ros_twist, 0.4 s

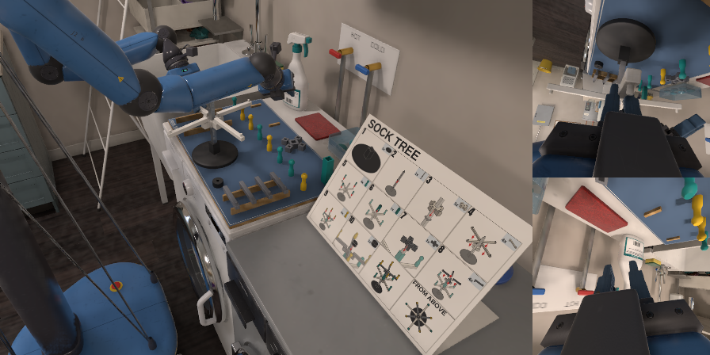R 722 -7 1020, 60 49 -64, -77 58 -27, 26. L 467 53 1002, 17 -69 -71, 97 24 0, 11. Base. Camera 174 -983 1570, 35 71 -62, 90 -44 0

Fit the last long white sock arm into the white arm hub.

right_twist: {linear: {x: 0.000, y: 0.000, z: 0.000}, angular: {x: 0.00, y: 0.00, z: 0.00}}
right_gripper: {position: 0.026}
left_twist: {linear: {x: 0.000, y: 0.000, z: 0.000}, angular: {x: 0.00, y: 0.00, z: 0.00}}
left_gripper: {position: 0.026}
cmd_vel: {linear: {x: 0.000, y: 0.000}, angular: {z: 0.000}}
